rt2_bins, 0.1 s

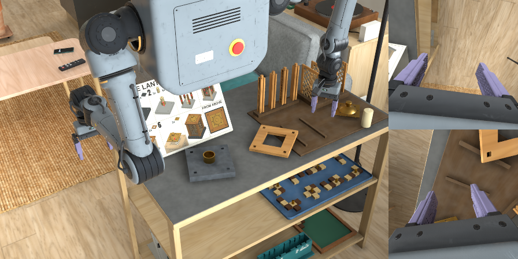R 95 -577 956, 0 0 -100, 83 56 0, 66. L 275 279 1009, 0 0 -100, 0 100 0, 94. Base. Camera -991 533 1966, 72 -36 -59, -48 -87 -5

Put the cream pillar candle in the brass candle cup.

0 124 112 128 128 128 122 77 128 128 128 128 128 128 0 128 128 128
